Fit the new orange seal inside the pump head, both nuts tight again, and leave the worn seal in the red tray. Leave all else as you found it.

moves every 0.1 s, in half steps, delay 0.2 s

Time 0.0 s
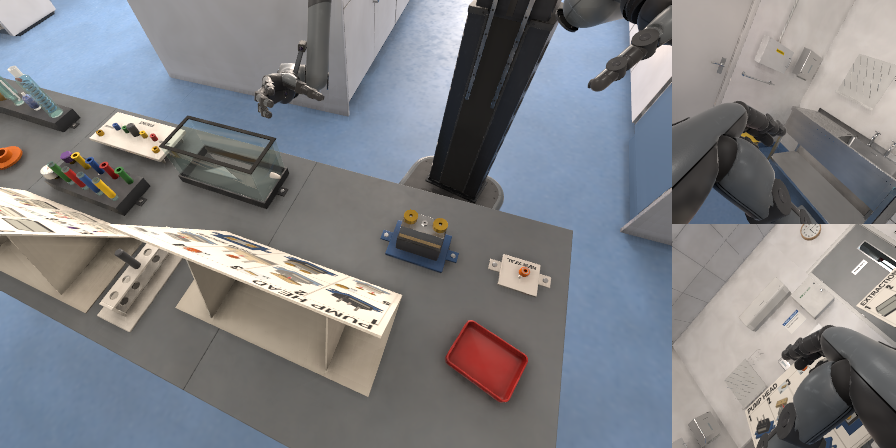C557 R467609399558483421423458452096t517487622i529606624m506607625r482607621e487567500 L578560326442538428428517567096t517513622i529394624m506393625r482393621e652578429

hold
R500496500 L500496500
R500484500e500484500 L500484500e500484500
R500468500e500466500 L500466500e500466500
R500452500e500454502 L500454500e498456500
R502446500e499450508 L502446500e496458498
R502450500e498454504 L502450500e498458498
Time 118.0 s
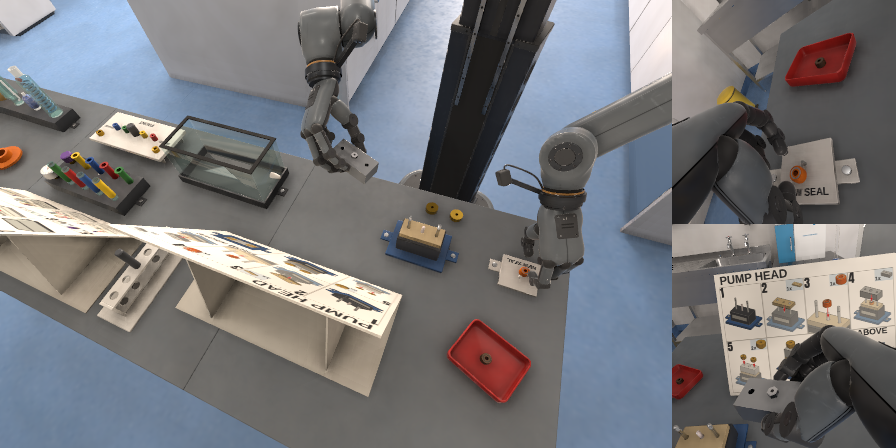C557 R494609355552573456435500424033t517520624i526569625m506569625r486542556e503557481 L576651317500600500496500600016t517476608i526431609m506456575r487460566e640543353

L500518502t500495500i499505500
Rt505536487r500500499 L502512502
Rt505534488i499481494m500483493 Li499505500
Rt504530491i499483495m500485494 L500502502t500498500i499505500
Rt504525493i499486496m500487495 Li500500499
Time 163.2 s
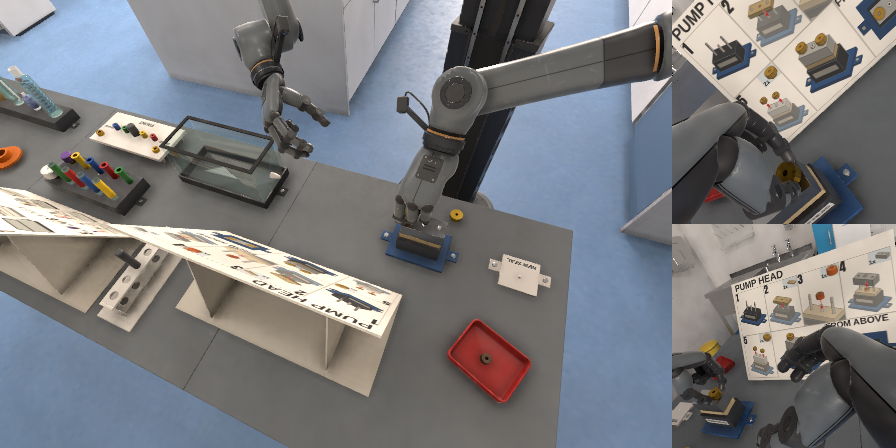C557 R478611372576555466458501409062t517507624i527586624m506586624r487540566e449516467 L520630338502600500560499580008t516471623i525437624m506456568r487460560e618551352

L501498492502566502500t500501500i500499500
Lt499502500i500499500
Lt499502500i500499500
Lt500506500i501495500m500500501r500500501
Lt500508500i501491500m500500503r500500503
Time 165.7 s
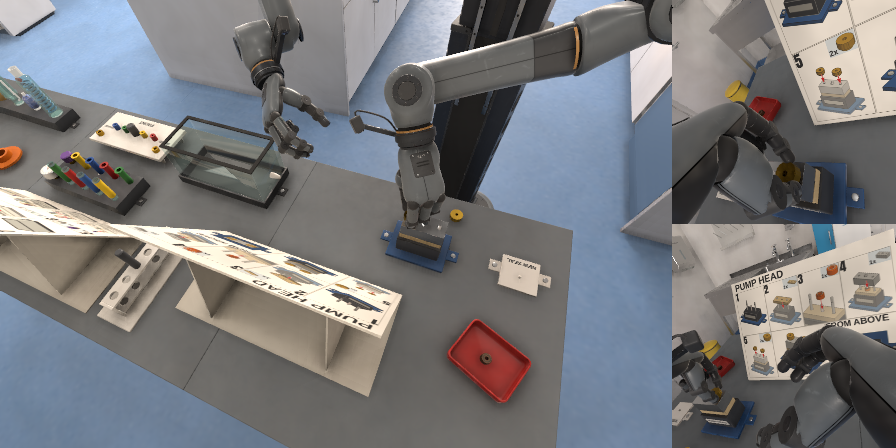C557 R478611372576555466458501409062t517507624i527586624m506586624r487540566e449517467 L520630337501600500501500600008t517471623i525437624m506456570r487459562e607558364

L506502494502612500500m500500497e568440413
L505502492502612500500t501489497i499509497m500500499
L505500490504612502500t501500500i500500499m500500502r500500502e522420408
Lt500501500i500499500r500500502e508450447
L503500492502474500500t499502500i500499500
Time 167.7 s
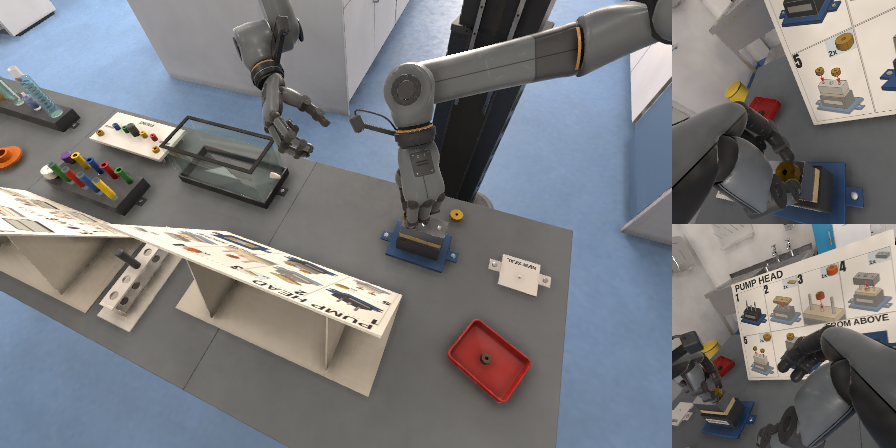C557 R478611372576555466458501409062t517507624i527586624m506586624r487540566e449517467 L520630338501600500491500600008t517469622i525436623m506456571r487460563e602558366

L505502490502614502500m500500497r500500497e568438413
L503500488502614502500t501489497i499507498m500500499r500500499e544428407
L501502488504614500500t501500500i500499500m500500502r500500502e518420409
L501500488502562500500t500501500
L501500490500474502500t499501500i500499500
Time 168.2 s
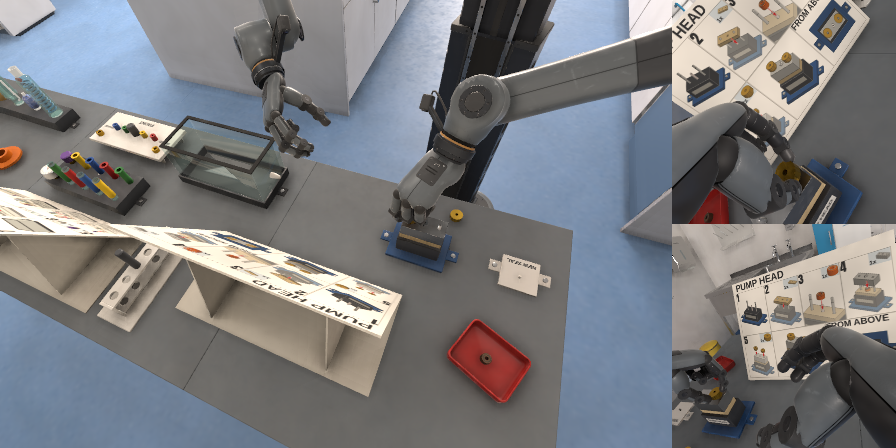C557 R478611373576555466458501409062t517507624i527586624m506586624r487540566e449517467 L521630338502600500582499558008t517470623i525435624m506456568r487460559e621545345

L500500498500412500500t499501500i500499500e495562569
L500498504498390500500t499501499i500498500
L498498506496386500500t500509500i501492501m500500502r500500502e448566588
L496498504496386498500t501510500m500500503r500500503
L496500502498386498500t500501501i500504501m500500505r500500505
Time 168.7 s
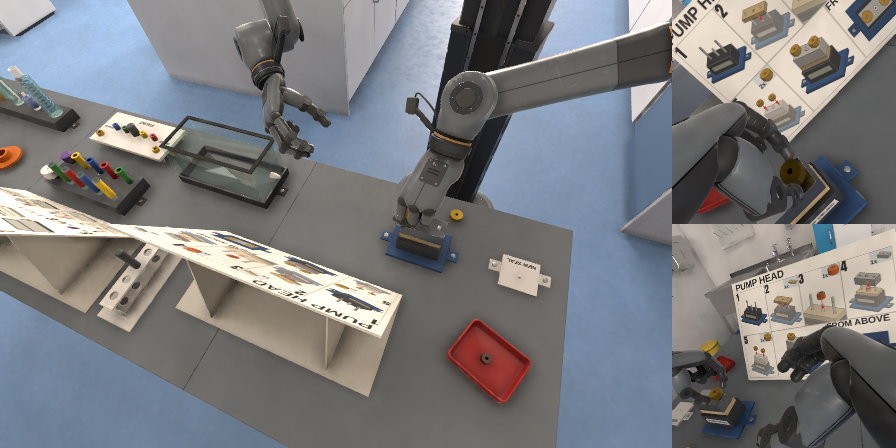C557 R478611372576555466459501409062t517507624i527586624m506586624r487540566e449517467 L521630337501600501539499592017t517476623i526430624m506456570r487460562e617553355

L496500504498386498500t500498500i499507500e399528575
L496498504496386498500t500490499i500505499m500500501r500500501
L496498502496386496500t500497500i500502500m500500501r500500501
L498500504498438498500t500497500i500504500
L500500502500526498500t500502500i500503500e523502486
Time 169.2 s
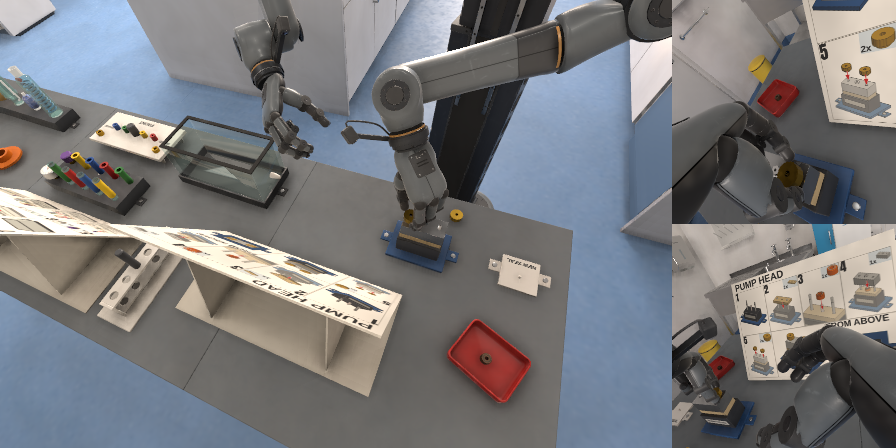C557 R478611372576555466458502409062t517507624i527586624m506586624r487540566e449517467 L520630337500600500448500586014t517475623i525433624m506456575r487460566e597559371

L504500498502588500500t500497500i500504499m500500499r500500499
L506500500502610502500t501489497i499511496m500500497r500500497
L506500500502612502500t502480494i499518493e601480429
L502500498502612502500t502479493i499520492m500500497r500500497
L500500496504612500500t501479494m500500497r500500497
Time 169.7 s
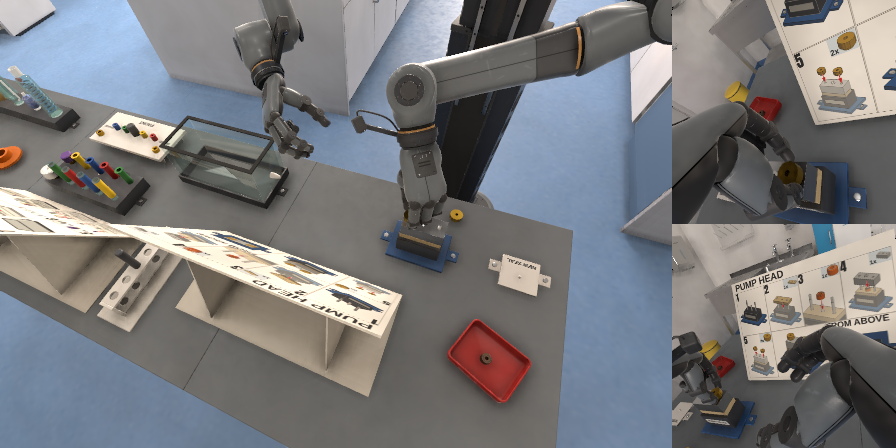C557 R478611372576555466458501409062t517507624i527586624m506586624r487540566e449517467 L521630337501600500491500600011t518473623i525436624m506456573r487460565e603559368

L500498496504612502500m500500497r500500497e564438413
L502498494502612502500t501490498i499510497m500500499r500500499
L501498492502612502500t502500500i500499500m500500502r500500502e520420406
L501498492502562502500t502501500i500499500e506452445
L502498494502474502500t501502500i500499500e503516520
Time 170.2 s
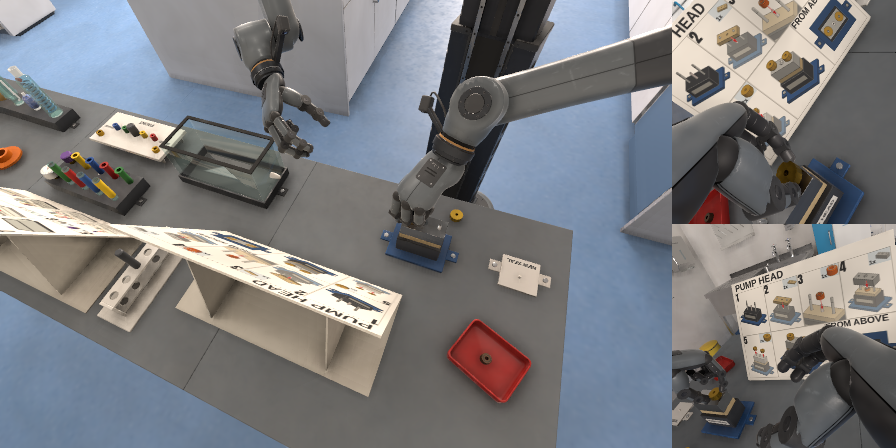C557 R478611372576555466458501409062t517507624i527586624m506586624r487540566e449516467 L520630337502600499581499558010t516472623i525436624m506456570r487460562e621546346

L500500502502412500500t500502500i500499500
L500498506498390500500t500503500i500498500
L498498506496386500500t500507500i500493500m500500501r500500501e446566588
L498498502496386498500i501493500m500500502r500500502
L496498500496386498500t500495501i500498501m500500503r500500503
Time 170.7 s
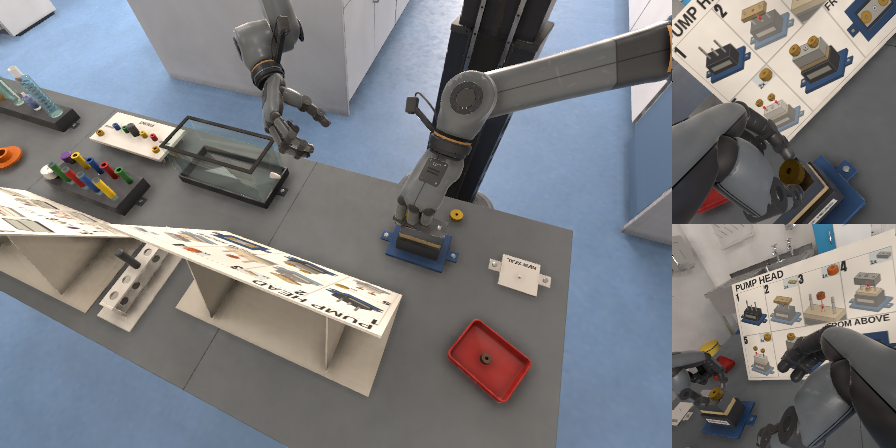C557 R478611373576555466459501409062t517507624i527586624m506586624r487540566e449517466 L521630337501600501539499592018t517477623i526430624m506456572r487460564e617553356

L496500500496386498500t500495501i500499501e397528575
L496500502498386498500t500494500i500499500
L494496504498386498500t500494500e383494550
L496496504498436496500t501497499i500504499e432490509
L498498500498524498500t501491497i499512498m500500498r500500498
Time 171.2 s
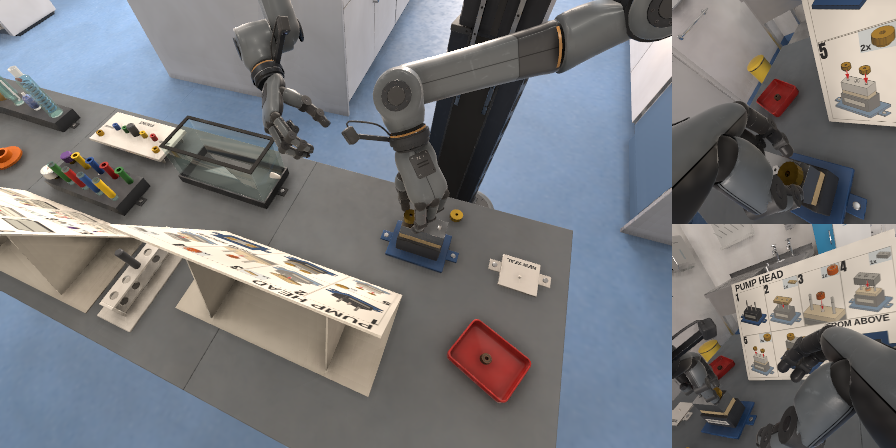C557 R478611372576555466458501409062t517507624i527586624m506586624r487540566e449516467 L520630337500600501440499580017t517474624i526426625m506456575r487460567e591559374

L504500494500588500500t501485495i498519496m500500497r500500497
L508500497502610500500t502480494i499520494m500500497r500500497
L508500497502612502500t502480494i499516495m500500497r500500497
L506500496502612502500t502477492i499517494m500500497r500500497e595462423
L506500494502612500500m500500497r500500497
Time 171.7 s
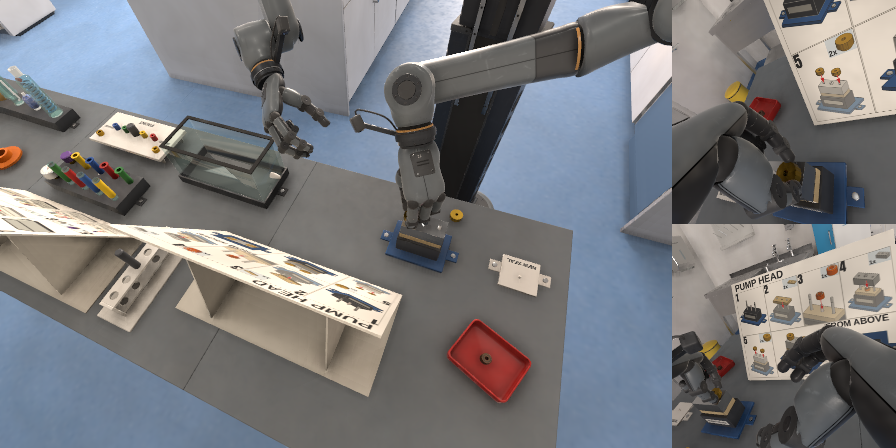C557 R478611372576555466458501409062t517507624i527586624m506586624r487540566e449517467 L520630338501600500501500600008t517470623i525436624m506456572r487459563e607558363

L505500490502612500500m500500497r500500497e564438411
L503500488504612502500t501489497i499509497m500500499r500500499e544428409
L501500488504612502500t501500500i500500501m500500502r500500502e520420408
L501500486502588502500t501501500i500499500
L499500488502544502500t500501500i500499500
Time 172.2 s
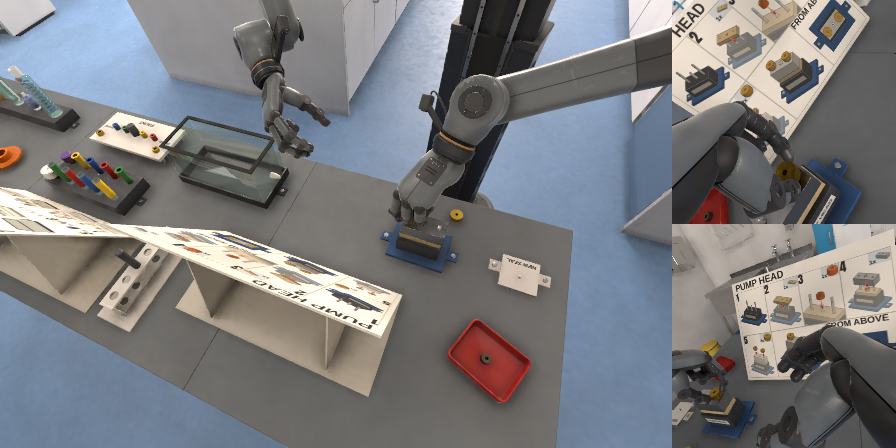C557 R478611373576555466458501409062t517507624i527586624m506586624r487540566e449517467 L521630338502600500581498558008t517470623i525435624m506456568r487459560e621545345

Lt499501499i500499499
Lt499502500i500499500
Lt500510500i501492500m500500502r500500502
Lt500510501i501492501m500500503r500500503
Lt500507500i500495500m500500503r500500503
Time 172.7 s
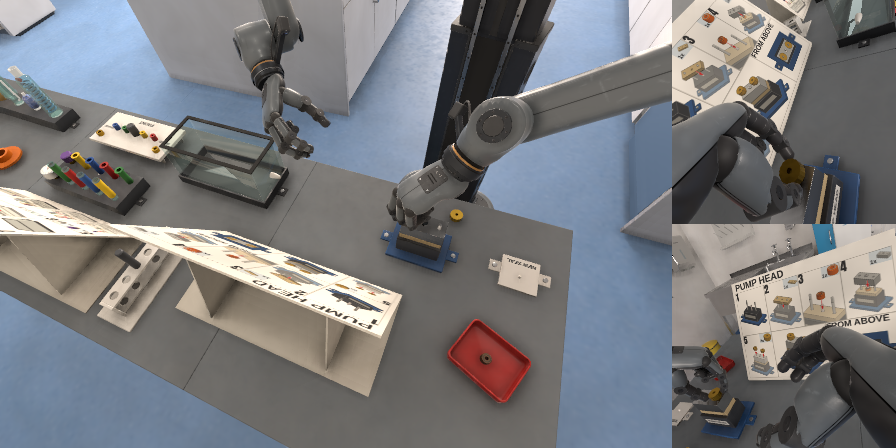C557 R478611372576555466459501409062t517507624i527586624m506586624r487540566e449517467 L521630337501600500595499532016t517476623i526430624m506456571r487459563e621537336

L500500500500490500500i500499500m500500502r500500502
L500500502498450500500
L500500506498410498500m500500501r500500501e501568574
L500498506498390498500
L500498504496386500500e456568587
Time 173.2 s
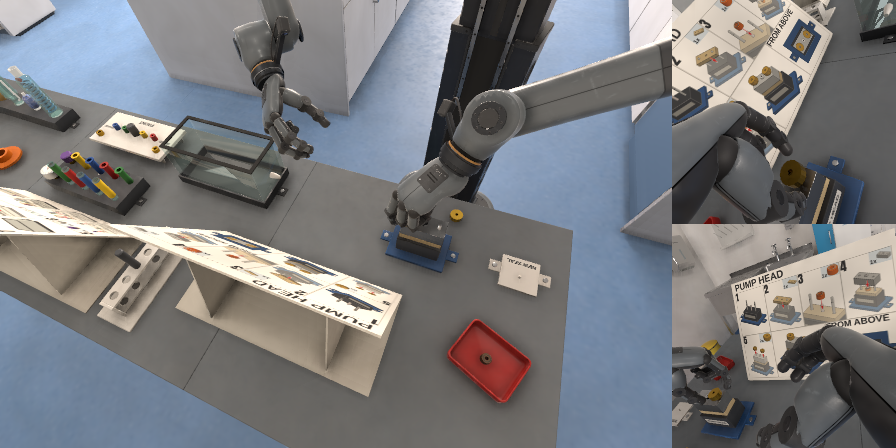C557 R478611372576555466458502409062t517507624i527586624m506586624r487540566e449517467 L521630337502600501579498562026t517482623i526425624m506456574r487460566e622544344

L500500504496386498500
L498500502496388498500t500497501i500502501
L498500504496388496500t500492501i499508501e403534577
L498500504496386496500t500488500i499511500
L496498504498386498500t500496499i500504499
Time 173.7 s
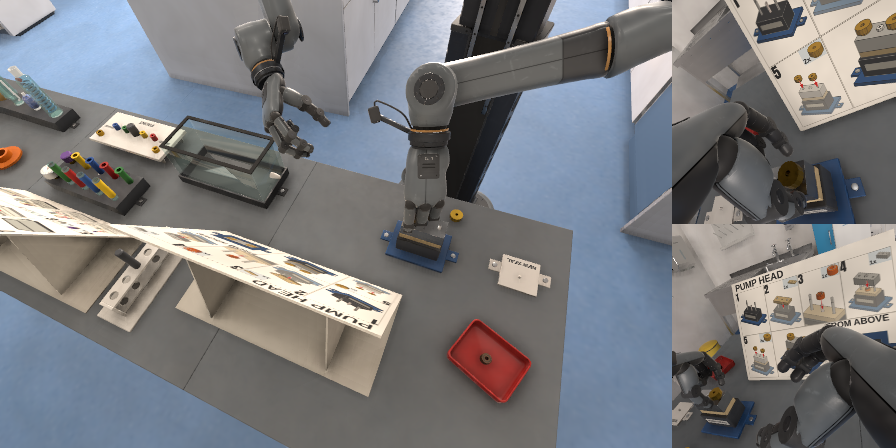C557 R478611372576555466458502409062t517507624i527586624m506586624r487540566e449517467 L521630337500600501496499600024t517481624i526426625m506456575r487460566e610557362

L496498504498408498500t501489497i499511497m500500498r500500498
L500500502498490498500t502482495i499517494m500500497r500500497e484498501
L502500500500570498500t502479494i498522492m500500497r500500497
L506500500502606500500m500500497r500500497
L508500499502612502500t503480493i498521492m500500497r500500497e606486433
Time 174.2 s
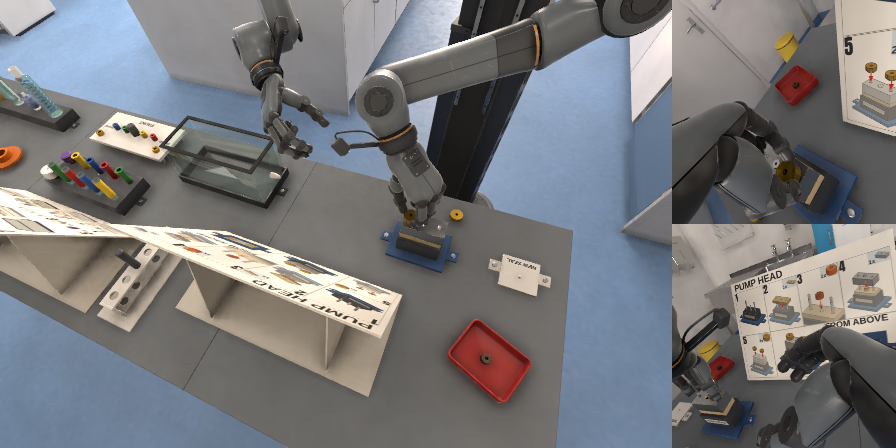C557 R477611372576555466458502409062t517507624i527586624m506586624r487540566e449517467 L519630337501600500445501583008t517470622i525435624m506456572r487459564e590559374

L508500497502612502500i498520492m500500497r500500497e599470419
L506502496502614500500m500500497r500500497e588456416
L506500494502614500500m500500497
L505500492502614502500t502485496i499514496e554434412
L503500490502612502500t501495499i500504499m500500501r500500501e530424408
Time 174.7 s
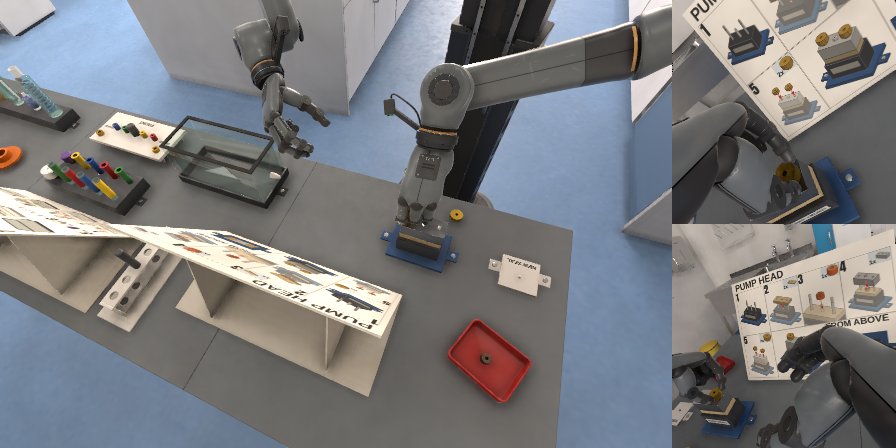C557 R478611373576555466458501409062t517507624i527586624m506586624r487540566e449517467 L520630338502600500553499585008t516470623i525437624m506456567r487459559e618551352

L503500490502590502500t501500500i500499500m500500502
L501500490502512500500t500501500i500499500
L502500494500432500500t499501500i500499500
L500500502498394500500t499501499i500498499e480570584
L500498504498388500500t500505500i501494500m500500502r500500502
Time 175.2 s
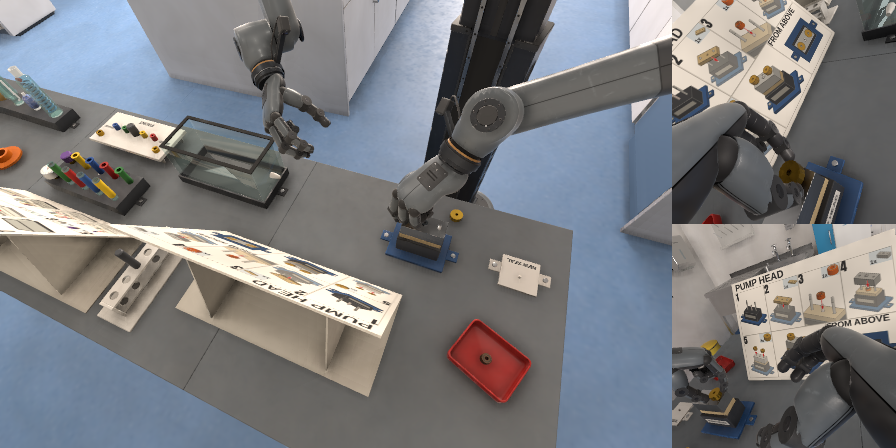C557 R478611372576555466458502409062t517507624i527586624m506586624r487540566e449517467 L521630337502600500584498554013t517474623i525434625m506456568r487459560e622541340

L498498504498388498500t500510500i501490500m500500504r500500504
L498500504498386496500t500498501i500501501m500500506r500500506e415548584
L496500502496386496500i499507500
L496500502496386496500i499511500
L496500504496388498500t500494500i499505500e388500558
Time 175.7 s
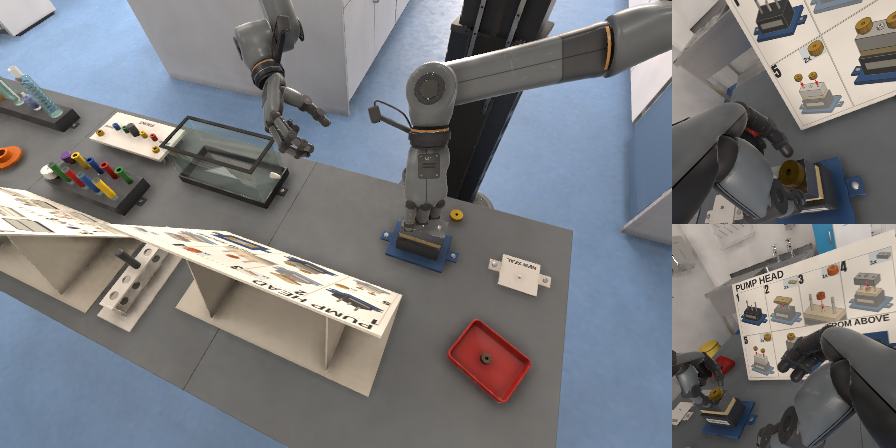C557 R478611372576555466459501409062t517507624i527586624m506586624r487540566e449517467 L521630337501600501496499600019t516478624i526429625m506456573r487460565e610557363

L496498506496410498500t500498499i500499500e409488522
L500498502498488498500t501490497i499508497m500500499r500500499e487494483
L504500498502568498500t502483495i499519494m500500497r500500497
L506500498502606500500t502480493i498523491
L506500498502612502500t502480493i498520492m500500497r500500497
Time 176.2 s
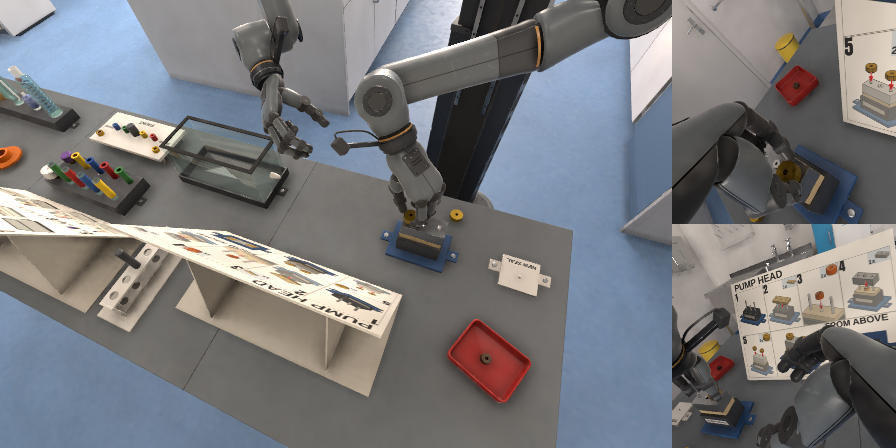C557 R477611372576555466458502409062t517507624i527586624m506586624r487540566e449517467 L520630337501600500453500588008t517470623i525435625m506456573r487459565e595559370

L506500498502614502500t503478492i499520492m500500497r500500497
L504500496502614500500m500500497r500500497e589456420
L504500494502612500500m500500497r500500497
L503500492502612502500t502484495i499514495r500500499e552432412
L503500490504612502500t501495499i500504499m500500501r500500501e530422410
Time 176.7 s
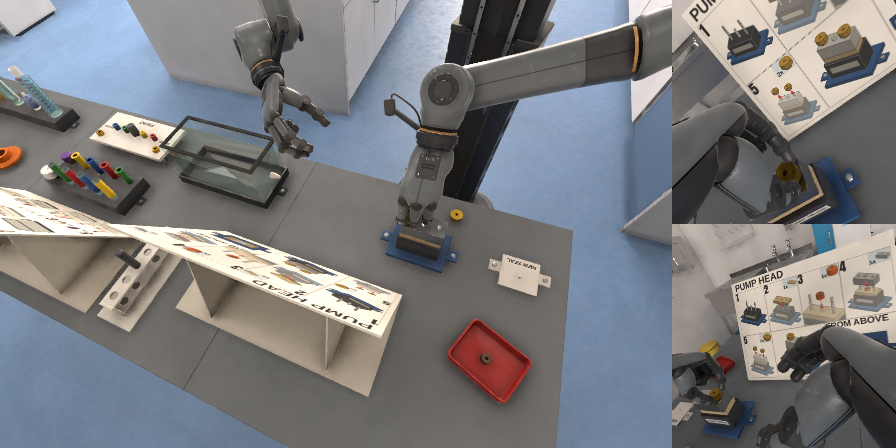C557 R478611373576555466458501409062t517507624i527586624m506586624r487540566e449517467 L520630338502600500553499585008t516470623i525437624m506456569r487459560e618551351

L501498488504602502500t501500500i500499500m500500502r500500502e506422417
L501498488502562502500t500501500i500499500
Lt499501500i500499500
Lt499501500i500499500
Lt500506500i501495500m500500501r500500501
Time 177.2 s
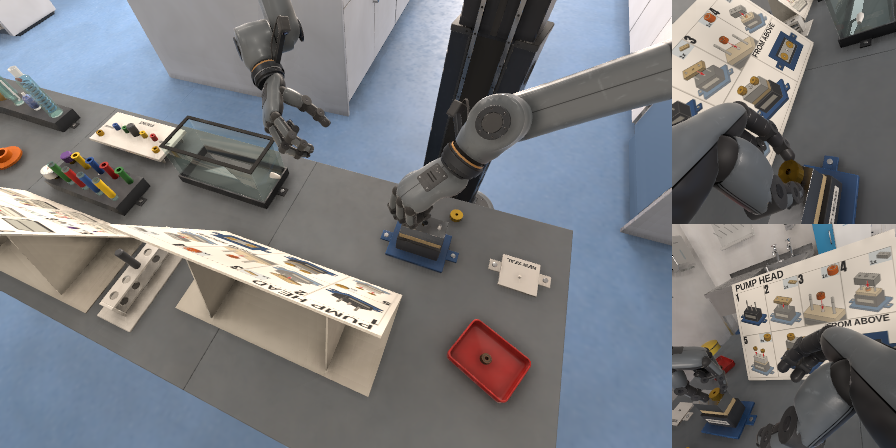C557 R478611372576555466459502409062t517507624i527586624m506586624r487540566e449516467 L521630337501600500595499532012t517473623i525433625m506456570r487459562e621537336

Lt500510500i501490500m500500503r500500503
Li501492500m500500504r500500504
L498500500t500504500i500497500
Lm500500502
L500500502500468500500r500500501
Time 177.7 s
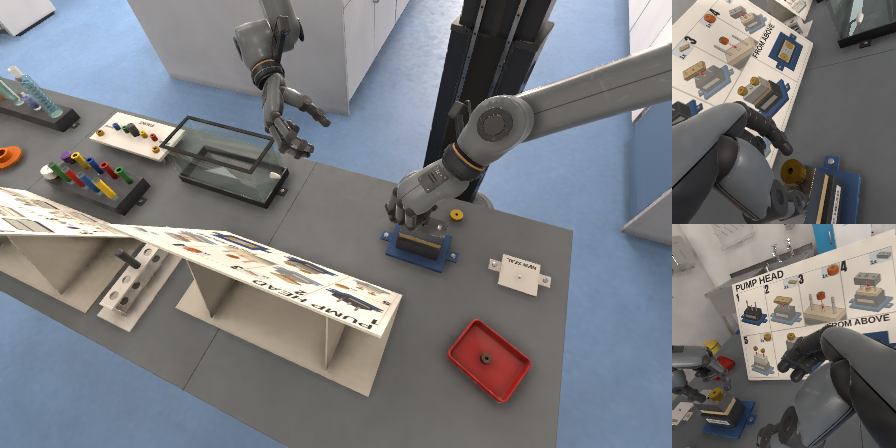C557 R478611372576555466459501409062t517507624i527586624m506586624r487540566e449516466 L521630336501600500595499532026t516482623i526424625m506456573r487459565e621537336

L500500504498424500500e506560562
L500500506498396498500
L500498504496388498500e466572589
L500500504496386498500
L498500504496386498500t500499500i500501500e426554585
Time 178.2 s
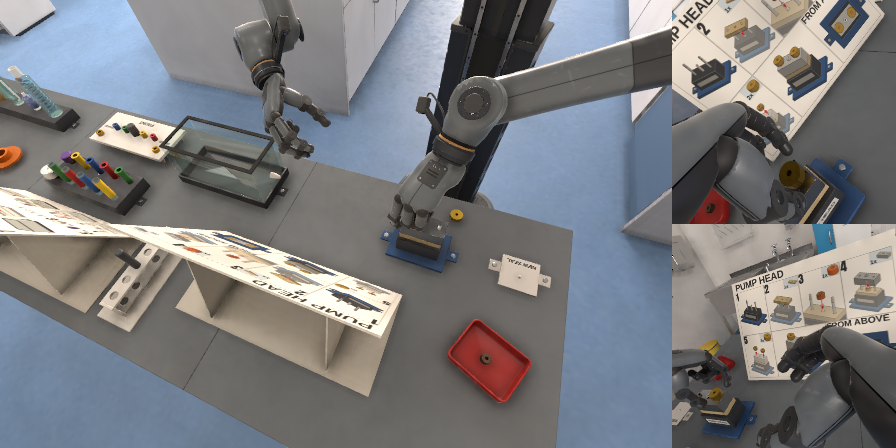C557 R478611372576555466458501409062t517507624i527586624m506586624r487540566e449517467 L521630337501600501563498578026t516482623i526425625m506456574r487459566e621547346

L498500504496386498500t500494500i499506500
L498500504496386498500t500488500i499511500
L498498504498386498500t500489500i499511500e390508564
L498498504498390496500t501497499i500504499
L498498502498454496500t501491498i499510497m500500498r500500498
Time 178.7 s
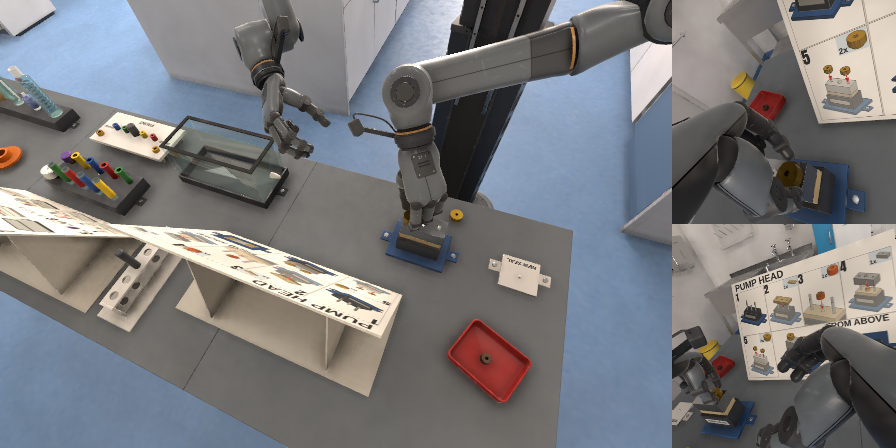C557 R478611372576555466458502409062t517507624i527586624m506586624r487540566e449517467 L520630337500600501463499593014t516474623i525433625m506456574r487459566e601559369

L502500502500542498500t502483494i498518493m500500497r500500497
L506500500500596500500t502481494i498522492m500500497r500500497e595504451
L508500499502612502500t502480494i498521492m500500497r500500497
L508500497502614502500m500500497r500500497
L506500496502614500500t503479493m500500497r500500497e595462419
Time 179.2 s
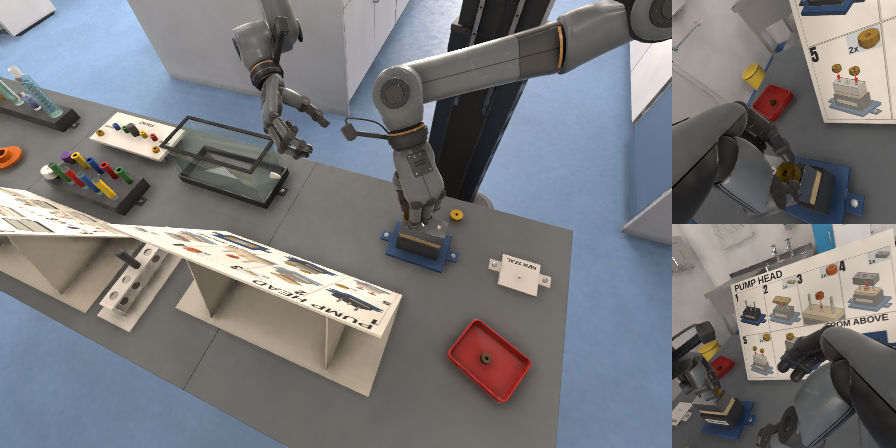C557 R478611372576555466458502409062t517507624i527586624m506586624r487540566e449517467 L520630337501600500474500597008t517470623i525437624m506456571r487459563e598559370

L506500494502614500500m500500497r500500497
L506500494502612502500t503481494i499517494e562436412
L503500492502612502500t501491498i499508498m500500499r500499500
L503500490504610502500t500501500i500499500m500500502r500500502
L503500490502546502500
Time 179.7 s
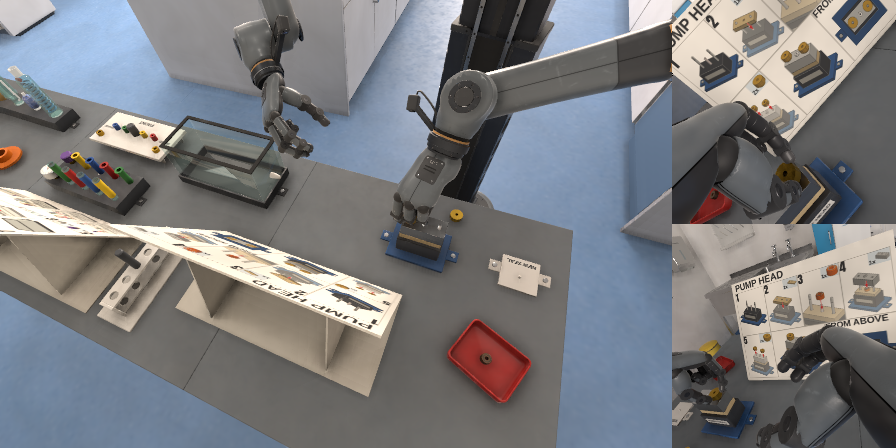C557 R478611373576555466458501409062t517507624i527586624m506586624r487540566e449517467 L520630338502600500571499571008t517471623i525437624m506456567r487459559e619549349

L501500492500458500500t499501500i500499500e502526530
L500500502500404500500t499501500i500499500e487562569
L500498504498388500500t500502500i500497500
L500498504496386498500t501509500i501492500m500500503r500500502
L500498504496386498500t501503500i500497500m500501506r500500506e424552585
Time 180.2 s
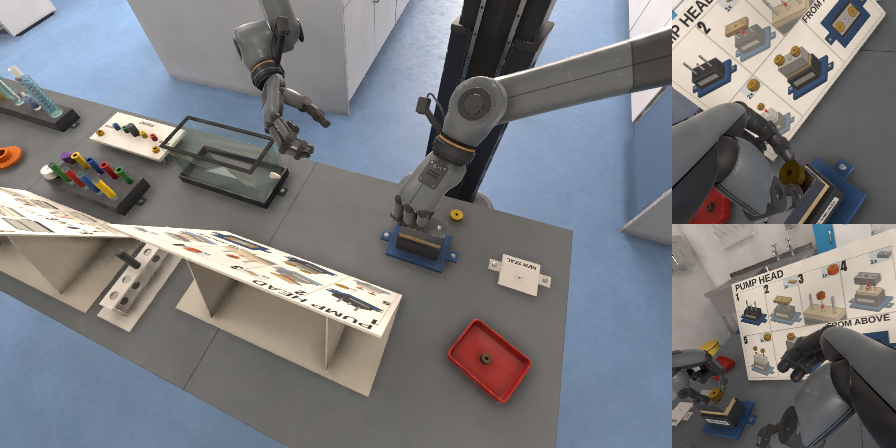C557 R478611372576555466459501409062t517507624i527586624m506586624r487540566e449517467 L521630337501600501554499584014t516475623i525433625m506456569r487459561e619551352

L498500504496386498500t501495500i500504500
L496500502498388496500t500494500m500500503r500500503
L496500502498388496500t500495500e388508562
L496498504496390498500t500496500i500504500
L498498502498452498500t500496500i500499500e452490501
